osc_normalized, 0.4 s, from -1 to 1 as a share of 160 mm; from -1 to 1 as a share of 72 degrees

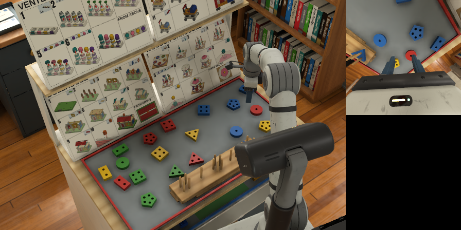R 610 -183 973, -1 0 -100, 87 -49 -1, 46. Base. Camera -503 559 2299, 63 -24 -74, -38 -92 -3

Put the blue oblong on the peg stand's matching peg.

[0.589, -0.315, -0.131, 0.002, 0.000, -0.309, 0.17, 0.000, 0.000, 0.000]
